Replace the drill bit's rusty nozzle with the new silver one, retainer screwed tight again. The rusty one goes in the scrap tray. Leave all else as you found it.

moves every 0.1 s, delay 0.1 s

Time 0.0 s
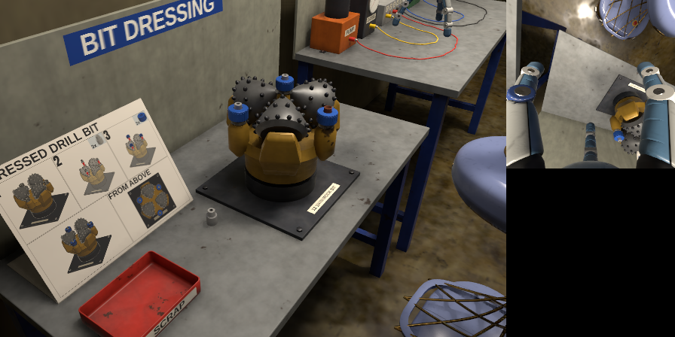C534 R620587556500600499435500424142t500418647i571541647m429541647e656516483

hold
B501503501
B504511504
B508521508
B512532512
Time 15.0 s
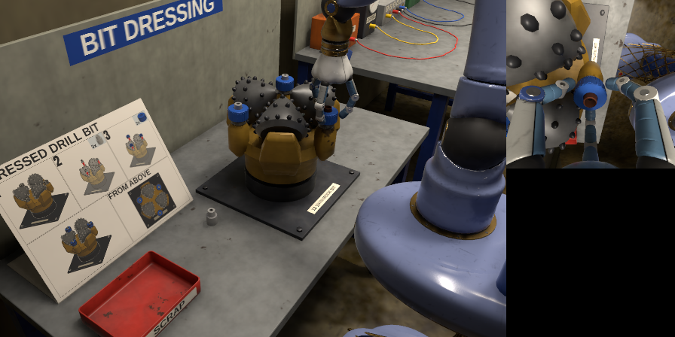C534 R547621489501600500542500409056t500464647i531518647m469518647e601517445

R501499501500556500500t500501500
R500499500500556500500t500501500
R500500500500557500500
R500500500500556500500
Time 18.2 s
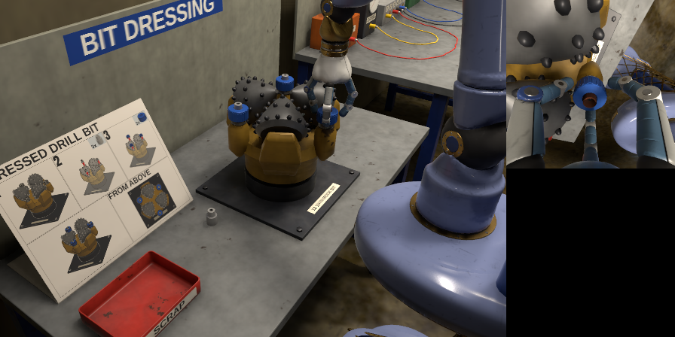C534 R547621489501600500572499430059t500463647i533519647m467519647e590515436

R500500500500508500500e484501488
R500500500500509500500e484501488
R500499500501509500500e484502487
R501499501501509500500e484502488
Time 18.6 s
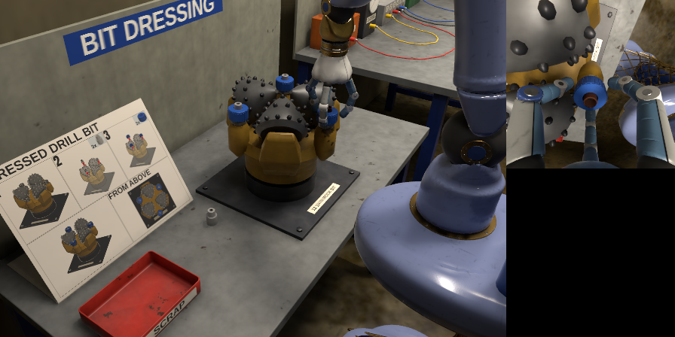C534 R546621489500600499563499422059t500463647i533519647m467519647e583516430

R501499501500509500500e485503490
R500500501500508499500e484504491
R500500500500507499500e485504491
R500499500500505500500
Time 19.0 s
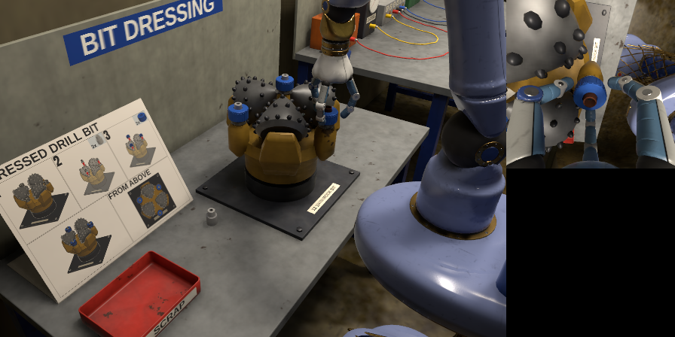C534 R547621490501600500552499415059t500463647i533519647m467519647e577517426

hold
hold
hold
hold
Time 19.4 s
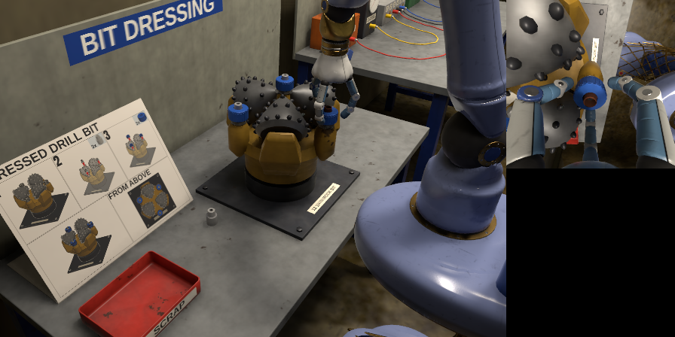C534 R547621490501600500549499413059t500463647i533519647m467519647e575517425

R500500500
hold
R500501500
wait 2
Rt500501500i499500500m501500500
Rt500505500i496497500m505498500
Rt500505500
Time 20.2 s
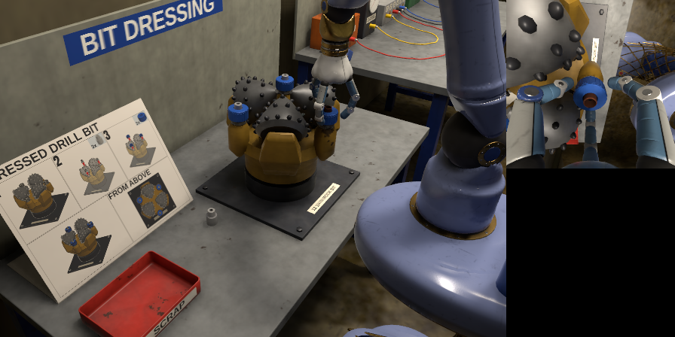C534 R547621489501600500549499413058t500463647i532519647m468519647e575517425

Rt500505500i496497500m504497500
Rt500505500i495498500m504497500
Rt500505500i495498500m504497500
Rt500501500i495498500m505497500
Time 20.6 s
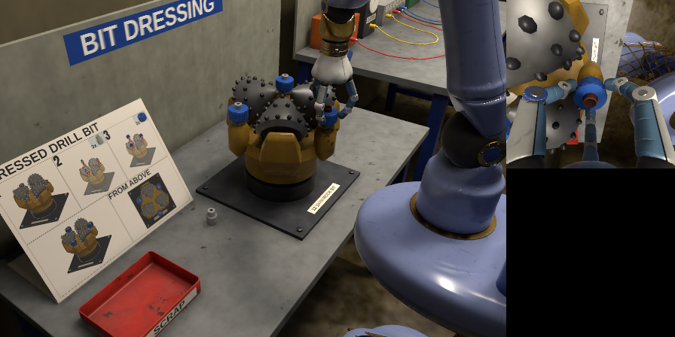C534 R547621490501600500549499413046t500469647i527515647m473516647e575517425

Rt500502499i499499499m502499499
Rt500512496i486492494m515492494
Rt500523490i475485486m526485486
Rt500528486i468481480m533481479
R500499500500498500500t500527487m533481480
R500499500500495500500i469482481e497500498
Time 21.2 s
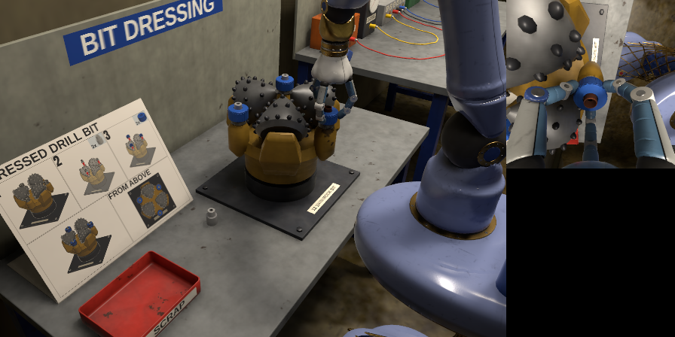C534 R547621490501600500549499413041t500472646i524514646m475515646e575517425

R500499500500485500500m532481481e497501497
R500499500500471500500
R500499500500458500500
R501499500500449500500
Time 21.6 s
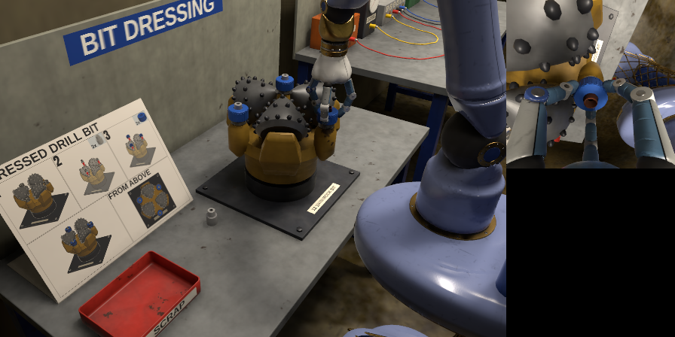C534 R546621490501600500572499431041t500472646i524514646m475515646e574518425

R501499500500444500500
R501499499500443500500
R501499499500443501500
R500499499500443501500
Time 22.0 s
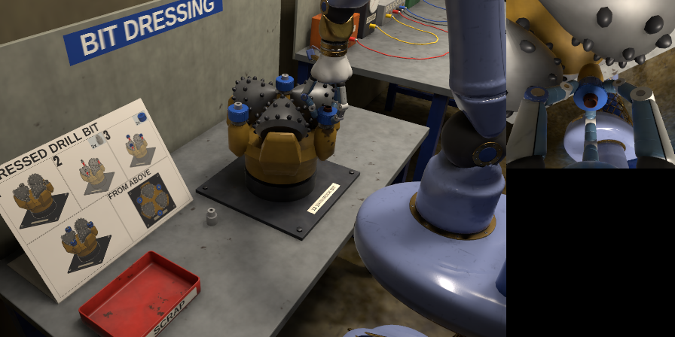C534 R546621489501600500600499504041t500472646i524514646m475514646e579517427

R500499500500443500500
R500499500500443500500
R500499500500443500500
R501499500500443500500
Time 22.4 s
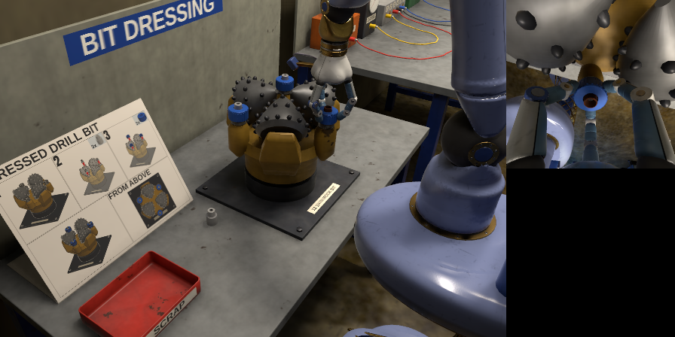C534 R546621489500600501565500576041t500472646i524514646m475515646e581516429

R501499500500443500500
R501499500500443500500
R501499500500443500500
R501499500500443500500
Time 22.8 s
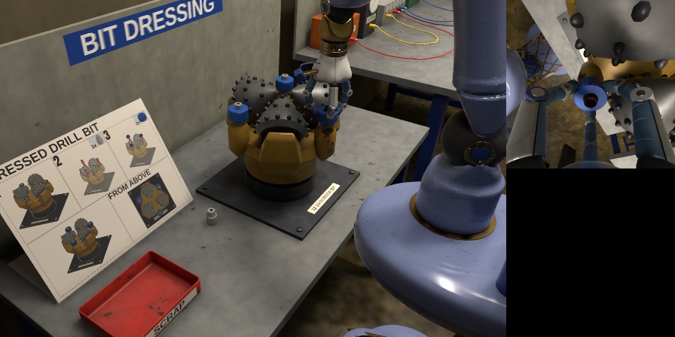C534 R546621488499600501488499599041t500472646i524514646m475515646e583516430

R501499500500443500500
R500499501500442500500
R500499501500442500500
R500499500500443500500
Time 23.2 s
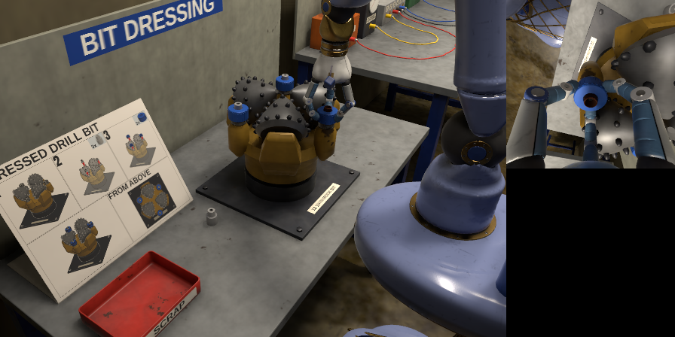C534 R547621488499600500419499558041t500472646i524514646m475515646e585516431

R500499500500444500500
R500499500500443500500
R500499500500442500500
R500499500500443500500
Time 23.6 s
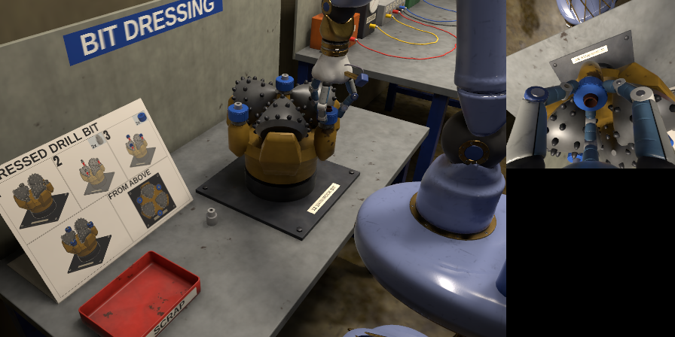C534 R547621489499600499402499480041t500472646i524514646m475514646e585516431

R500499500500443500500
R500499500500442500500
R500499500500442500500
R500499500500443500500
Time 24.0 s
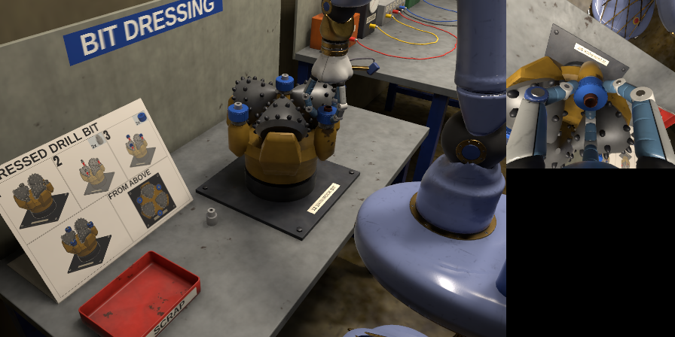C534 R547621489500600499448499414041t500472646i524514646m475514646e586516432

R500499500500443500500
R500499500501444500500
R500499499501455500500
R500499499500474500500
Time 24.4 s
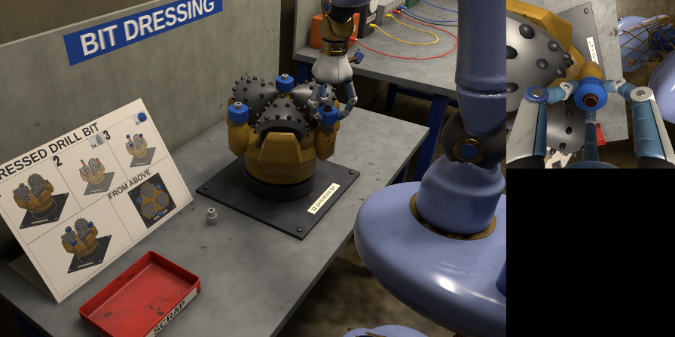C534 R547621490501600500526500403041t500472646i524514646m475514646e587516432

R500499500500487500500
R500499500500491500500
R500500499500492500500i470481482e504499503
R500500499499492500500e508499508
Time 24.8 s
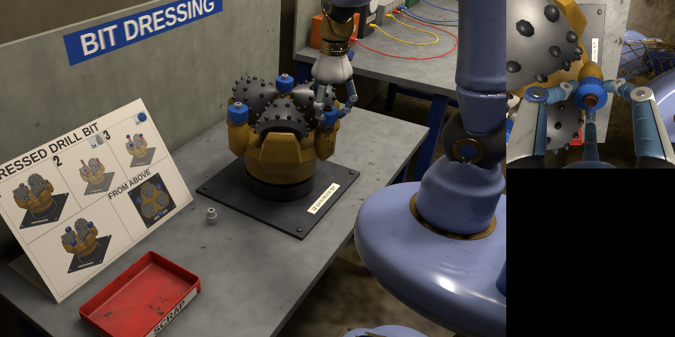C534 R546621490501600500546500411041t500472646i524514646m475514646e587515433

R500500499500492500500e512500510
R500500499500492500500e514501511
R500500499500492500500e515501512
R500500500500491500500e515502512
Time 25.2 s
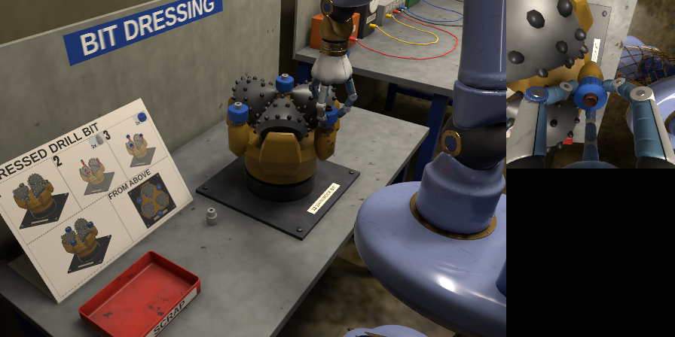C534 R546621489501600500556500417041t500472646i525514646m475514646e591515436

R500500499500491500500e514502512
R500500499500492500500e514502512
R500500500499492500500e514502512
R500499500499492501500e513503511
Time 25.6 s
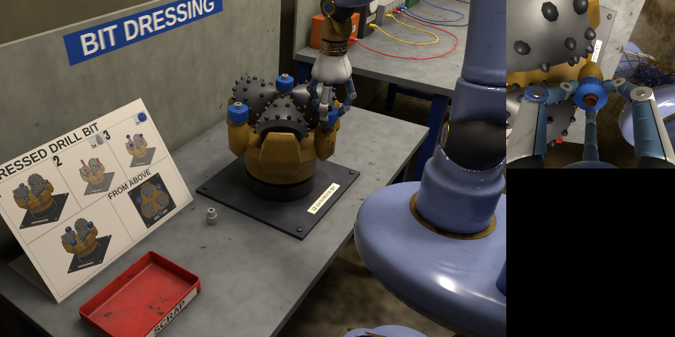C534 R546621489501600500565500424041t500472646i525514646m475514646e597516441

R500499500500495501500
R500499500500498500500
hold
hold
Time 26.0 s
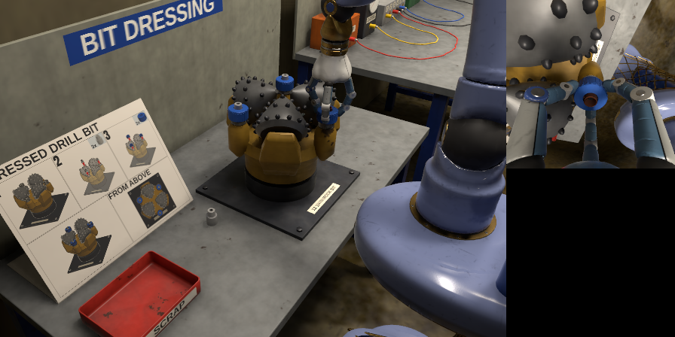C534 R546621489501600500570499428041t500472646i525514646m475515646e600517444

Rt500521491i474485486m526484486e503500501
R500499499500501500500t500508497i489494496m510493496
R500500500500502500500t500499500i500500501m500500501e505501504
R500500500500502500500t500499500i501501500m499501500e505502505
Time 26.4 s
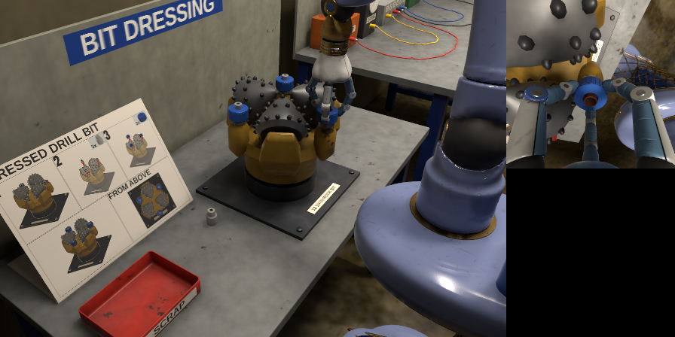C534 R546621489501600500569499428042t500471646i525514646m475515646e601517445

R500500500500502500500t500499500i501501500m499501500e505502504
R499500500500505500500t500499499i501501499m498501499e504501504
R500500500500523500500t500495500i504503500m496502500
R500500500500543500500t500493500i506504500m494503500e494498494
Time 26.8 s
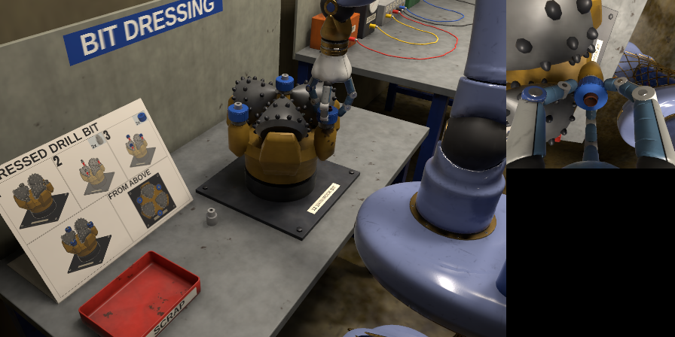C534 R546621489501600500563499423047t500469646i528515646m473516646e603518446

R500500500500554500500t500495500i505503500
R500499500500557500500t500498500i502502500m497501500
R500499500500556500500
R500500500500555500500
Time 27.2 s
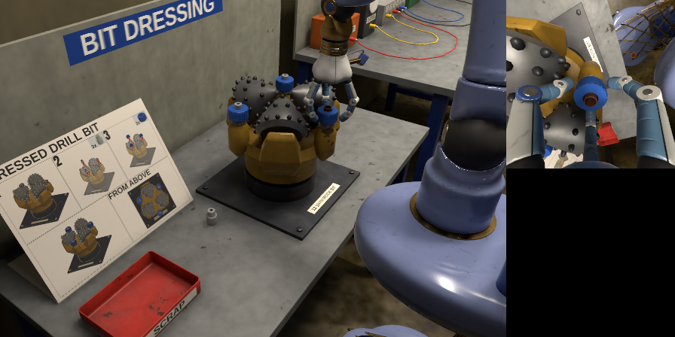C534 R547621489500600499492500400059t500463646i532519646m468519646e599517443

R500500501500556500500
R500499501500556500500
R500499500500557500500
R500500499500556500500
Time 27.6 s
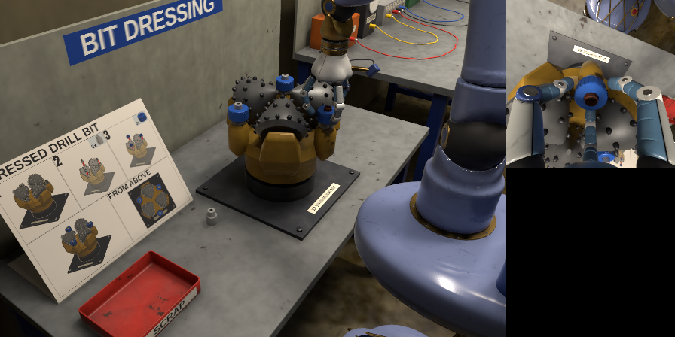C534 R547620489500600499422499438058t500463646i532519646m468519646e597516440

R500500500500556500500
R500500500500555500500
R500500500500556500500
R500500500499557500500
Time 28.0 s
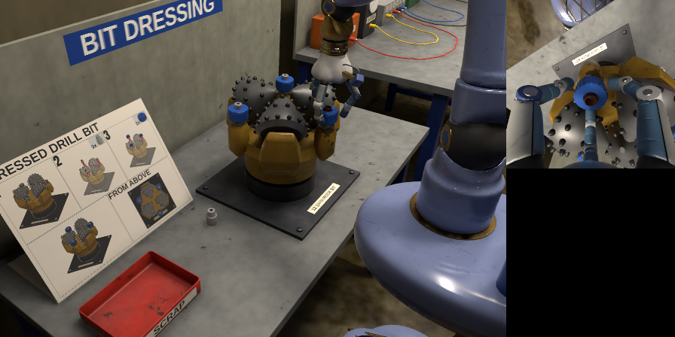C534 R547621489499600500401499513058t500463646i532519646m468519646e595516439

R501499500499556500500
R501500500500555500500
R500500500500557500500
R500500500500556500500
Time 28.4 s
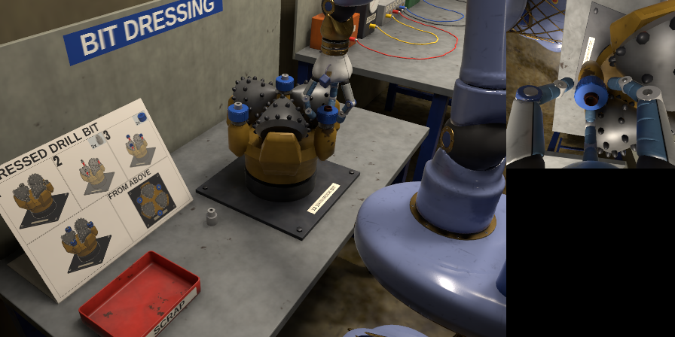C534 R547621488499600500442500582058t500463646i532519646m468519646e594516438

R500500500500556500500
R500500499500556500500
R500500500500556500500
R500500501500556500500
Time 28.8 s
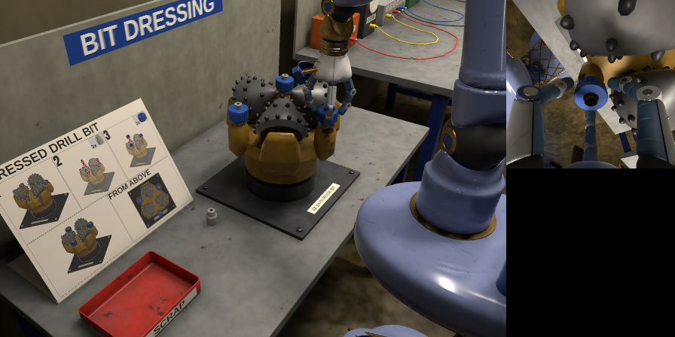C534 R547621488499600500520500598058t500463646i532519646m468519646e593516437

R500500501500556500500e501500501
R500499500500556500500
R500499500500556500500
R499500499500556500500
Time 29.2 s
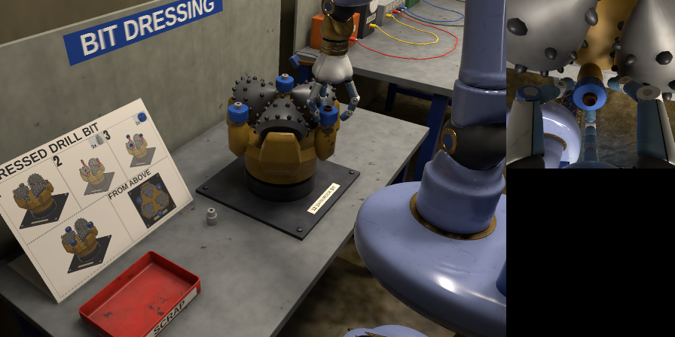C534 R546620489500600500585500553058t500463646i532519646m468519646e593516437

R500500500500556500500
R501500500500556500500
R500500500500556500500
R499500500500553499500
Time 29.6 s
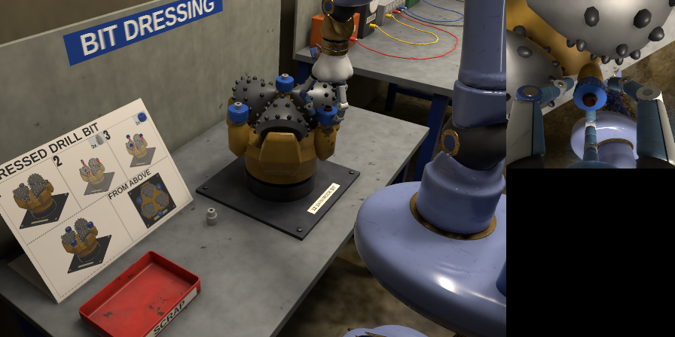C534 R546621489500600500597500475058t500463646i532519646m468519646e592515436

R500500500500537499500
R500500500500519500500
R500501499500510500500e496500497
R500501500500509500500e491499493
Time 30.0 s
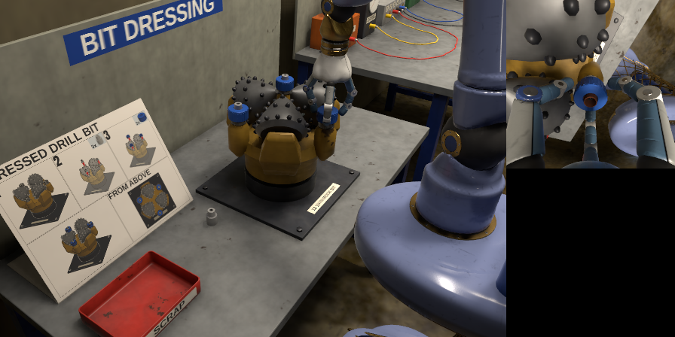C534 R546621489500600500575500434058t500463646i532519646m468519646e591515436

R500500500500508500500e487500490
R500499500500508500500e486500489
R500500500500508499500e485501489
R500500500500509499500e484501489
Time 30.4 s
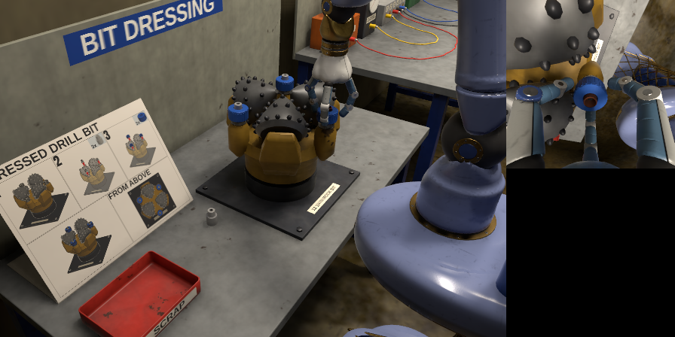C534 R546621489500600499566499425058t500463646i532519646m468519646e587515433

R500499500501509500500e483502488
R500499500501509500500e484502488
R500499500500508500500e485503489
R501500501500508500500e485504491
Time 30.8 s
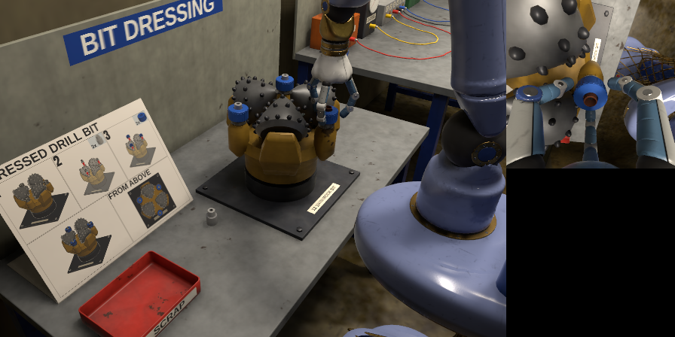C534 R546621489500600500556500417058t500463646i532519646m468519646e580516428

R500500501500508500500e485504491
R500500500500505500500
hold
hold
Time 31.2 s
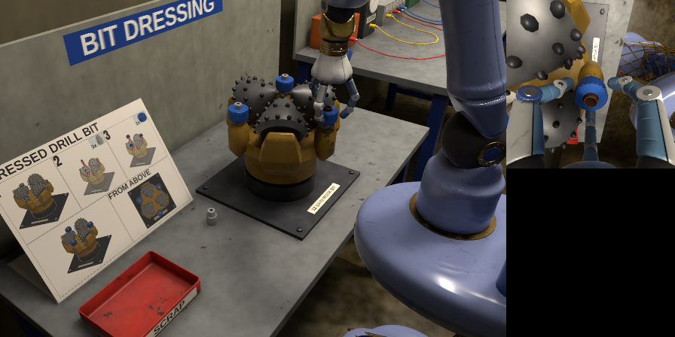C534 R546621489500600500549500413058t500463646i532519646m468519646e575517425

hold
Rt500501500i499499500m502499500
Rt500504500i496498500m504498500
hold
Rt500504500i496498500m504498500
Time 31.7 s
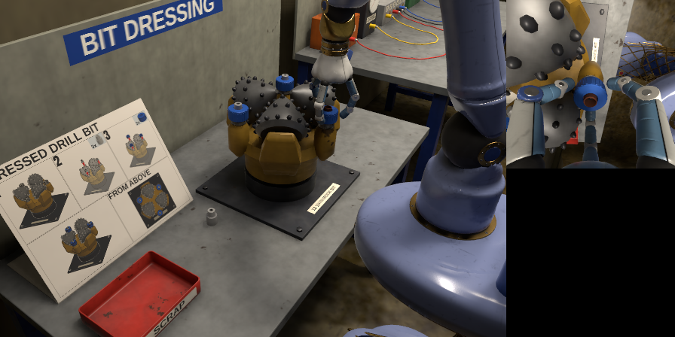C534 R546621489500600500549500413054t500465646i530518646m470517646e575517425

Rt500503500i497498500m504498500
Rt500503500i497498500m504498500
Rt500503500i497498500m504498500
Rt500499500i496498500m499500500
Rt500507498i490494496m511493496
Rt500518493i478487489m523486488
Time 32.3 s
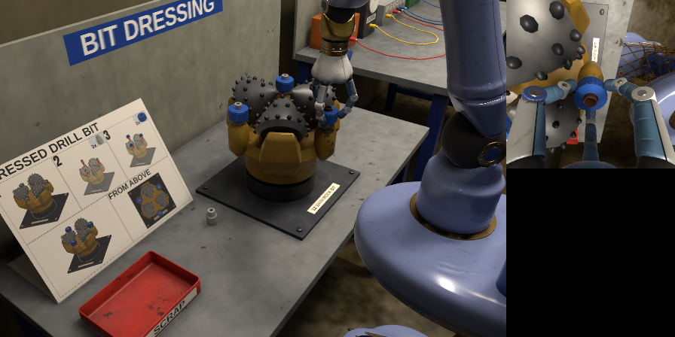C534 R547621489500600500549500413044t500469646i525515646m474515646e575517425

Rt500527488i469482481m533481480
R500499500500498500500e497500498
R500499500500494500500m531482481e495501497
R500499500500481500500t500524489
R500498500500467500500
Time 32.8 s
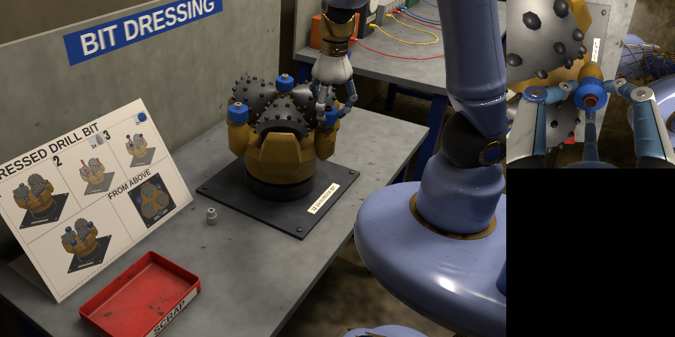C534 R546621489500600500555500416042t500471645i524515645m475514646e574518424

R500498500500454500500
R500498500500447500500
R500498500501444500500
R500498500501444500500
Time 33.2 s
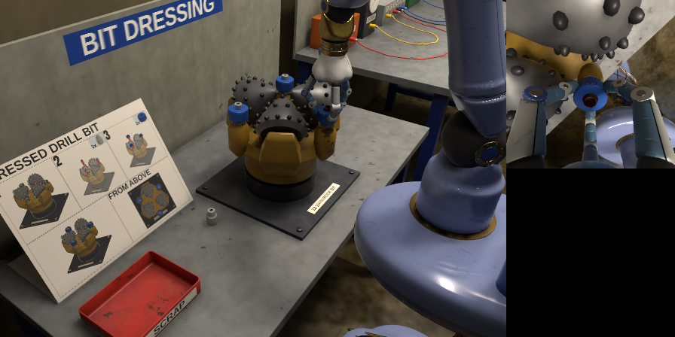C534 R546621489501600500595499469041t500471645i524515646m475514646e577517426

R500498500500443500500
R500498500500443500500
R500498500500443500500
R500498500500443500500
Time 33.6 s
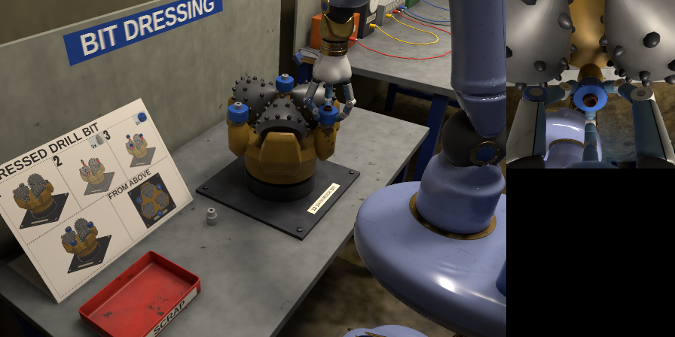C534 R546621489500600501587499548041t500471645i524515646m475514646e581516428

R500498500500442500500
R501498499500443500500
R501498499500443500500
R501498499499443500500
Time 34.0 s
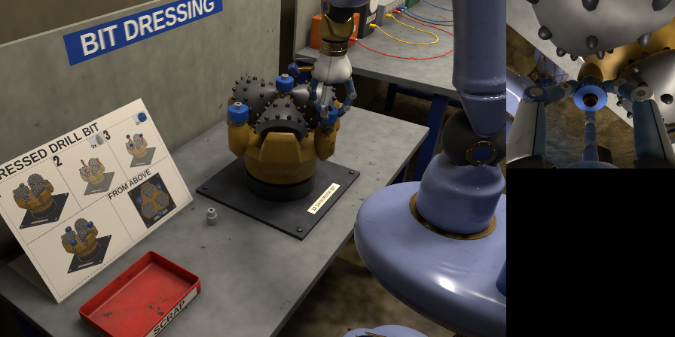C534 R546621489500600501523499597041t500471645i524515646m475514646e583516429

R501498500500443500500
R501498500500443500500
R501498499500443500500
R501498500500443500500i471481482m532483481
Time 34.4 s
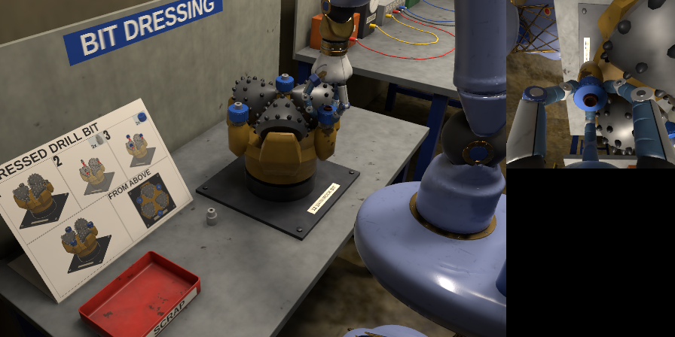C534 R547621488499600500444499583041t500471645i524515646m475514646e584516430

R501498500500443500500
R501498500500443500500
R501497500500443500500
R501497500500443500500
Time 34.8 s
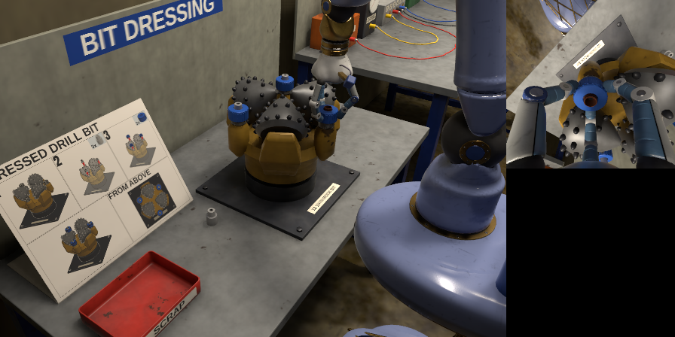C534 R547621489499600500401499515041t500471645i525515646m475515646e585515431

R501497500500443500500
R501497500500443500500
R501498500500443500500
R501498500500443500500
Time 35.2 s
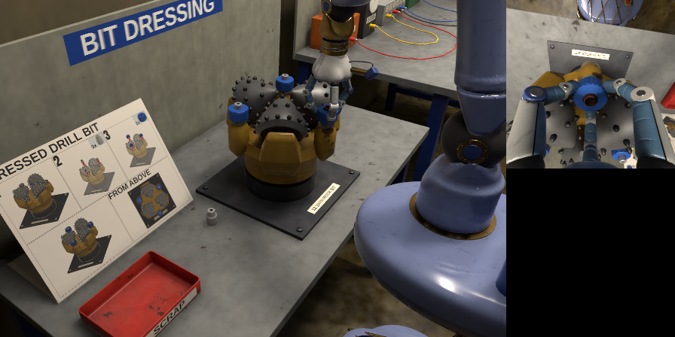C534 R547620489500600499422499438041t500471645i524515646m475514646e586515432

R501498500500442500500
R501498500501442500500
R501498500501443500500
R501497500500445500500
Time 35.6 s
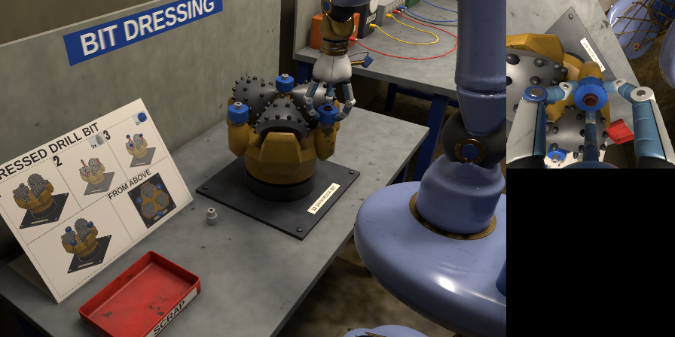C534 R547620489500600500493500400041t500471645i524515645m475514646e587515432

R500498500500461500500
R500498500500479500500
R500500500500490500500
R500500500500492500500
